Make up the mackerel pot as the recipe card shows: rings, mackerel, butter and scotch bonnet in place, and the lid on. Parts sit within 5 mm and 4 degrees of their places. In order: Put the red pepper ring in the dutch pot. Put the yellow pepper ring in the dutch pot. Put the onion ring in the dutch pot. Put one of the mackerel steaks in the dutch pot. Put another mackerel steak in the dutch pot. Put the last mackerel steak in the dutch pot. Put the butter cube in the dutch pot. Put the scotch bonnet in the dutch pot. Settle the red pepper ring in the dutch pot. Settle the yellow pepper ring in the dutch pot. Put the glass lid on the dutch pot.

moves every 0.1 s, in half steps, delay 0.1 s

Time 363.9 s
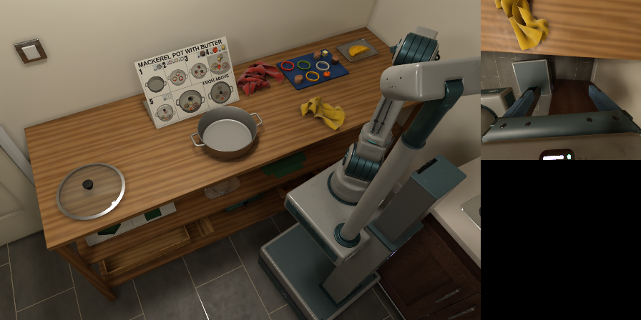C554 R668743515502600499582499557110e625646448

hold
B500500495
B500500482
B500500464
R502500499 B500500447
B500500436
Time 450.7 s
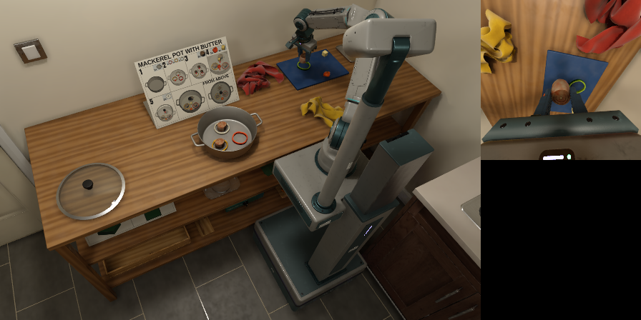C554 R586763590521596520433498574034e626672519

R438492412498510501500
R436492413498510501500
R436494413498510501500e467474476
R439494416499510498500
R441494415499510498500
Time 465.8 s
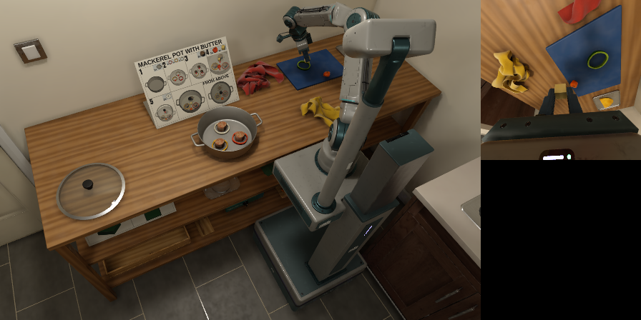C554 R589760586545590502500498600022e613673522

R435492424498536501500
R437494425498536501500
R435496426498536501500e476490491
R435498424498536501500
R434500427498536501500
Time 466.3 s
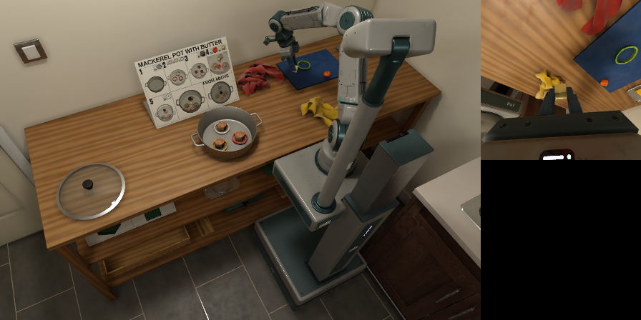C554 R570759564542590485535499593023e603668517

R434498429500536500500
R432496428500536500500
R429498427500534500500e473496490
R424498425498534501500
R422498421498536501500
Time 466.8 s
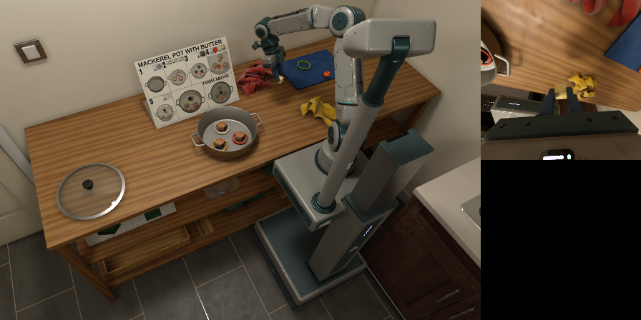C554 R553758547536590474561498579023e597666515

R420498422499534503500
R421500424501532502500
R422502426500530500500
R422504426498526501500e467504495
R421508428498524501500
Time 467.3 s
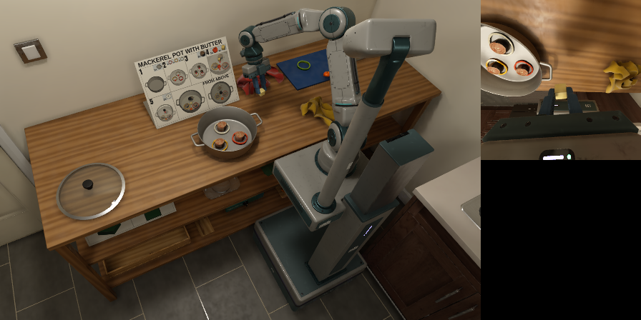C554 R532758526527590465582498558023e587665511

R422510430500522500500
R422514430501516502500
R423520432501510502500
R426532439
R429544447e443538511
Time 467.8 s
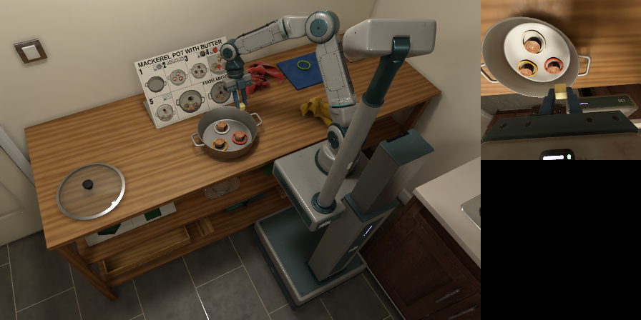C554 R511762508521590461589498545023e575667509

R441566459
R456582472
R475586483
R490582492
R498570496
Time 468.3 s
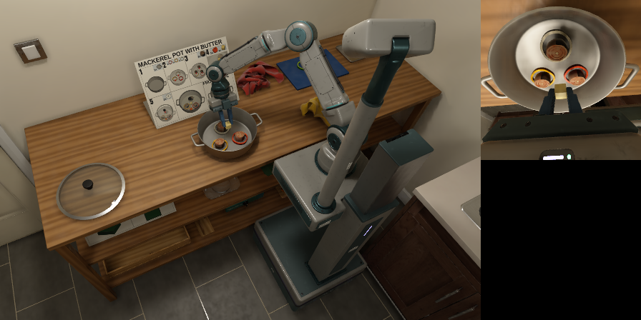C554 R498782499521590461589499545023e561679513

R499558498
R500544500
R500530500
R500514500
hold
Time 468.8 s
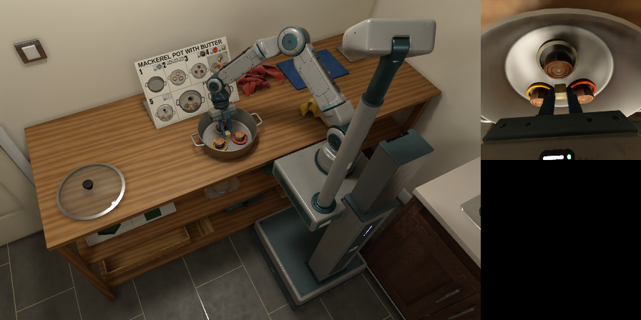C554 R498794499521590461589499545023e556687516

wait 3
R502502499
R501504502
R501504502500502500500
R501504502
R502504499
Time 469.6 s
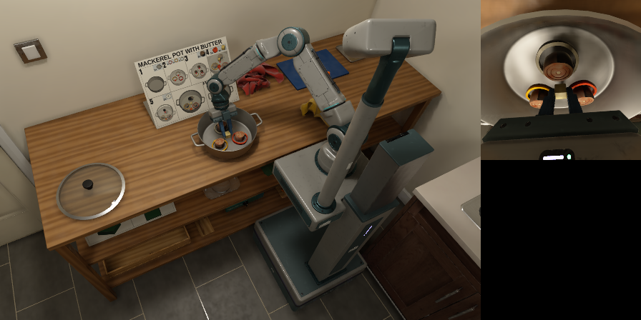C554 R498795499521590461590499544023e555687516

R500506500
R498506501
R498504501
R500504500
R500504500
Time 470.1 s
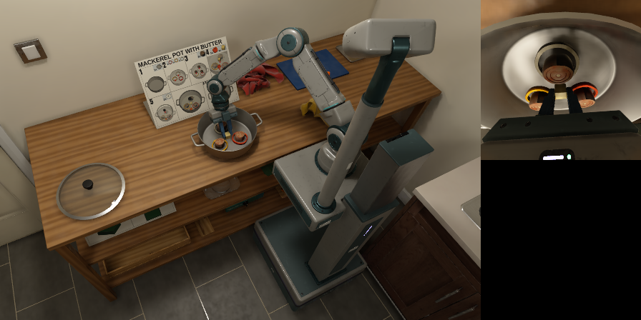C554 R498797499520590461590499544023e555688516

R500504500
R500504500
R500504500
R500504500
R500504500
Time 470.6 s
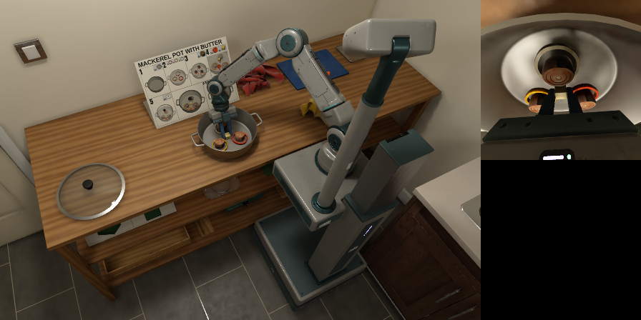C554 R498798499520590461590499544023e554689516

R500504500
R500504500
R500506500
hold
hold
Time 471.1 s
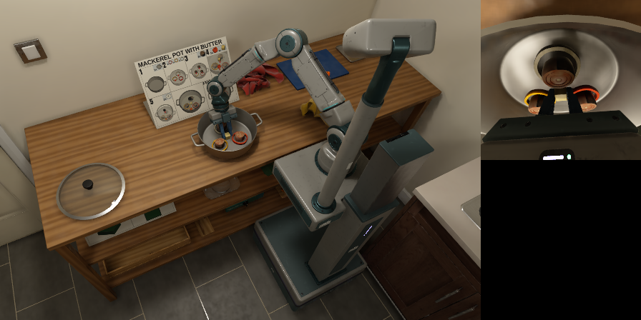C554 R498799499520590461590499544023e554689517

R500502500
hold
R500500500
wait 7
R500500500500500500515
R500500500498500501505
R502502499500500500497
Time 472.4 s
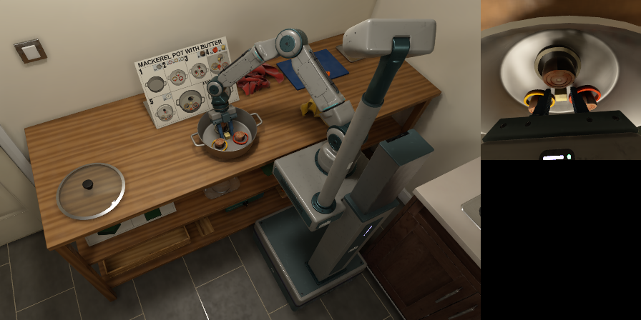C554 R498799499520590461590499544028e554690517

hold
R502502499500500500497
hold
R500500500500500500497
hold
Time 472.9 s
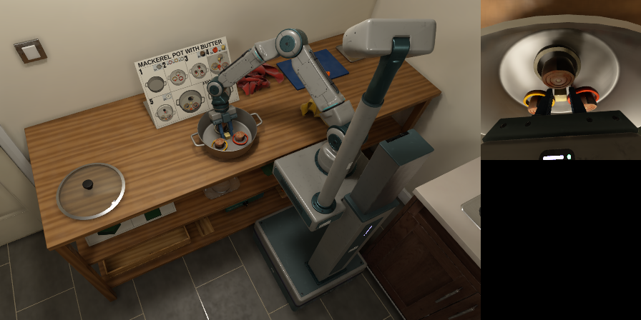C554 R498799499520590461590499544028e554690517

hold
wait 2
R500484500
R501466502
R503446501
R505430502
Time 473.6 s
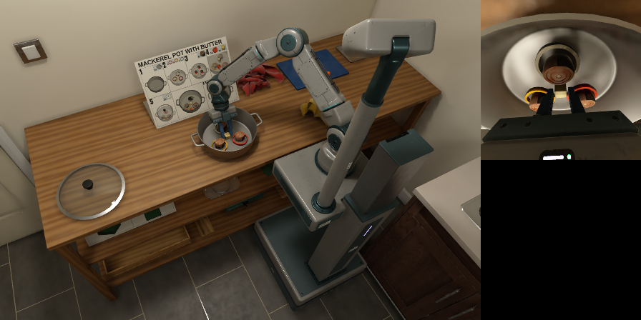C554 R498794499520590461590499544028e556685515

R515416509
R525410515500500500504
R542416529
R557430542500502500505e565454492
R569448550503504501500
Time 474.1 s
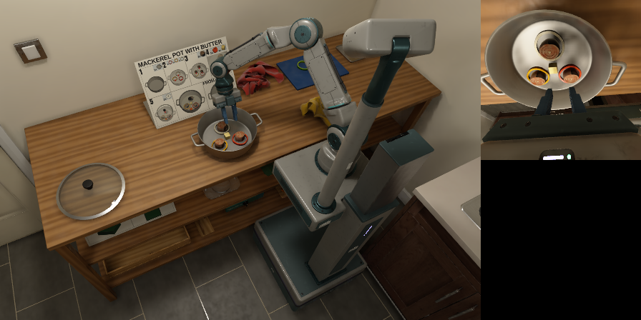C554 R504774502520590461590499544032e566674511

R577462553504506500505
R580476554507506501500
R581486557507506501505
R583494561507508501500e556476492
R584498563509510500505
